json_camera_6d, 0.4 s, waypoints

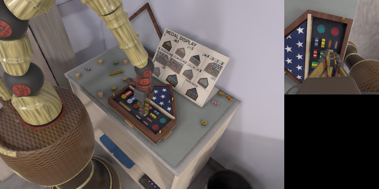R 5 85 1013, -2 70 72, -53 60 -60, 11. Base. Camera 909, 0 -67 -74
{"arm": {"position": [0.005, 0.085, 1.013], "rotation": [0.850, 0.386, -0.358, -0.526, 0.603, -0.599], "gripper": 0.011}, "base": [0.000, 0.000, 0.000]}

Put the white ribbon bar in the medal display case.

{"arm": {"position": [-0.018, 0.089, 1.022], "rotation": [0.718, 0.512, -0.471, -0.695, 0.503, -0.513], "gripper": 0.008}, "base": [0.000, 0.000, 0.000]}
